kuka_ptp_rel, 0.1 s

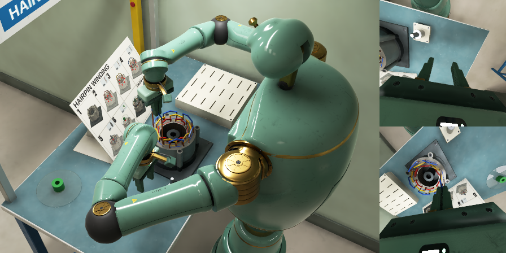R joints 85 14 -83 94 -136 118 -122, 424 -15 283, 0 0 -100, 33 94 0, 2. L joints 86 54 -98 130 110 -99 107, 329 207 221, -1 0 -100, 0 100 0, 44. Torso joints 497. Base. Camera -148 823 1334, 31 -59 -74, -87 -49 2

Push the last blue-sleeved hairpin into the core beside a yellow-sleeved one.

R: PTP_REL {A1 -0.16, A2 0.05, A3 -0.09, A4 -0.07, A5 -0.06, A6 -0.20, A7 -0.02}
R: GRIP(0.5)
